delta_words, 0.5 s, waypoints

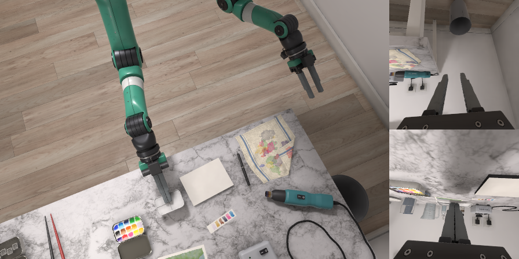R -86 926 109, 32 54 -78, 93 0 38, 0. L 412 906 464, 49 50 -71, 82 0 57, 30. Base. Camera 989, 0 94 34, 100 0 0

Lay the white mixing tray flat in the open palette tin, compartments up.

R left 113 down 13 near 70 tipaway 2 cw 1 tipleft 1 close 1 L tipaway 0
